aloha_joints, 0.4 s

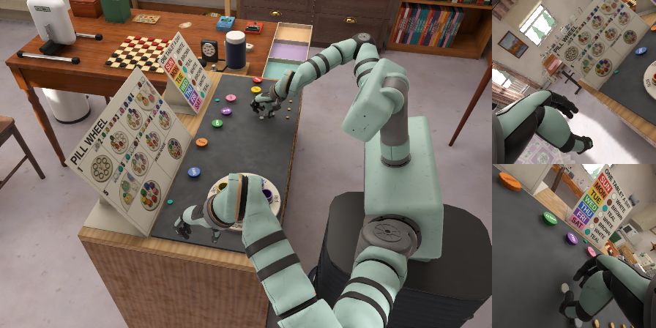R joints 74 104 -57 131 85 -83 106, 503 -363 19, 1 -2 -100, 92 -40 2, 12, tips 14 22 90, 14 57 91, 6 36 62. L joints 105 99 -52 116 124 -99 73, 510 299 210, 0 0 -100, -100 7 0, 45, tips 13 -11 105, 18 -69 106, 3 -68 105. Torso joints 113. Camera 325 713 881, 15 -68 -72, -98 -22 1
[1.834, 1.730, -0.915, 2.028, 2.169, -1.728, 1.278, 0.56, 0.013, -0.011, 0.105, 0.018, -0.069, 0.106, 0.003, -0.068, 0.105, 1.289, 1.817, -0.995, 2.288, 1.475, -1.455, 1.854, 0.15, 0.014, 0.022, 0.090, 0.014, 0.057, 0.091, 0.006, 0.036, 0.062, 0.113]

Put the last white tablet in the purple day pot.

[1.834, 1.730, -0.915, 2.028, 2.169, -1.727, 1.278, 0.57, 0.013, -0.010, 0.105, 0.018, -0.069, 0.106, 0.003, -0.069, 0.106, 1.291, 1.811, -0.994, 2.291, 1.477, -1.465, 1.863, 0.15, 0.014, 0.022, 0.091, 0.014, 0.057, 0.091, 0.006, 0.036, 0.062, 0.113]
